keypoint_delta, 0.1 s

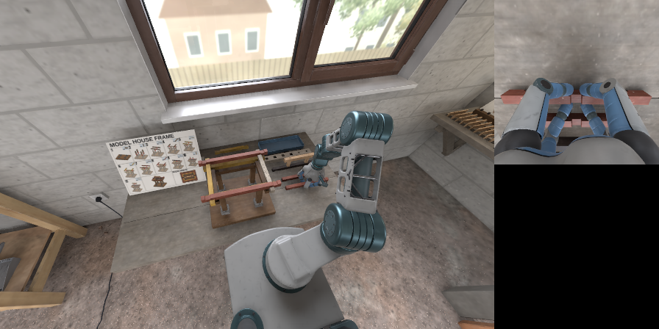R 344 803 500, 0 100 0, -85 0 52, 26, tips 0 -21 156, 21 0 157, 0 24 156, -24 0 157. Base. Head -14 52. Camera 823, 0 78 62, 100 0 0

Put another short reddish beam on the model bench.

R500500500504500497496500502t500497500i503500500m500503500r496500500 B500500500 E500500
